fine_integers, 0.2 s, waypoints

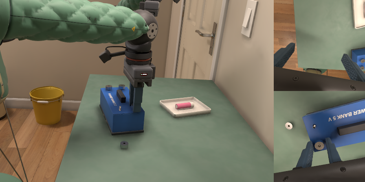R 746 -260 82, 0 0 -100, -38 93 0, 29. L 751 95 208, 0 0 -100, 0 -100 0, 110. Camera 811 -984 416, -8 92 -38, 99 11 7
74605,-25987,8163,-6035,30808,23,2948,75106,9499,20795,-31391,0,23,11000

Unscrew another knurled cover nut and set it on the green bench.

74622,-25950,8248,-2163,31328,38,2948,75104,9499,20787,-31402,0,10,11000
